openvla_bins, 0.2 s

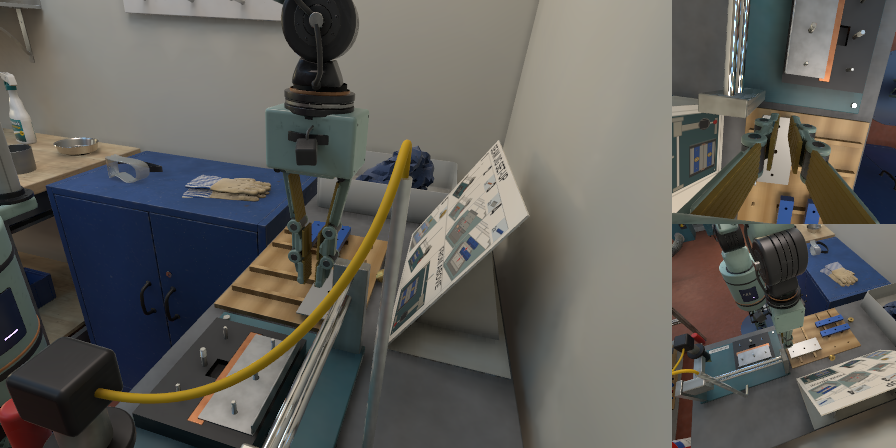R -35 68 602, -6 90 42, -96 -17 23, 15. Camera 439, 5 -90 -44

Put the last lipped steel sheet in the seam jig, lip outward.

154 118 157 128 128 128 22
